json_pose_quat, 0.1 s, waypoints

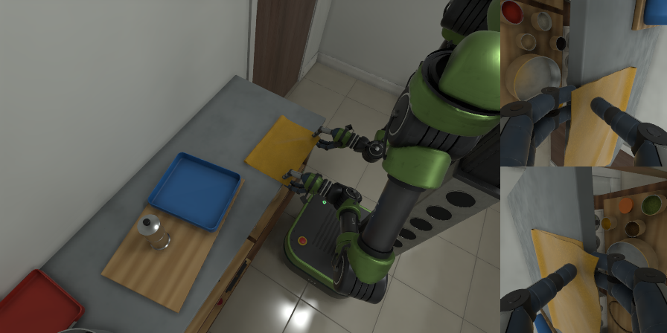R 317 -98 13, 79 0 -62, -62 0 -79, 13, tips 0 -16 145, 12 14 147, -12 14 147. L 320 151 14, 79 0 -62, 62 0 79, 14, tips 0 16 145, 12 -15 146, -12 -14 146. Base. Camera 184 694 978, 26 -45 -85, -84 -55 4
{"right": {"position": [0.317, -0.098, 0.013], "rotation": [0.308, -0.635, 0.637, -0.311], "gripper": 0.013, "thumb": [0.000, -0.016, 0.145], "index": [0.012, 0.014, 0.147], "middle": [-0.012, 0.014, 0.147]}, "left": {"position": [0.320, 0.151, 0.014], "rotation": [0.310, 0.637, 0.635, 0.309], "gripper": 0.014, "thumb": [0.000, 0.016, 0.145], "index": [0.012, -0.015, 0.146], "middle": [-0.012, -0.014, 0.146]}, "base": [0.000, 0.000, 0.000]}

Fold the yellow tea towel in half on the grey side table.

{"right": {"position": [0.314, -0.096, 0.009], "rotation": [0.306, -0.635, 0.639, -0.307], "gripper": 0.000, "thumb": [0.000, -0.010, 0.145], "index": [0.012, 0.007, 0.147], "middle": [-0.012, 0.006, 0.147]}, "left": {"position": [0.317, 0.152, 0.010], "rotation": [0.309, 0.637, 0.637, 0.304], "gripper": 0.001, "thumb": [0.000, 0.010, 0.145], "index": [0.012, -0.007, 0.147], "middle": [-0.012, -0.007, 0.146]}}
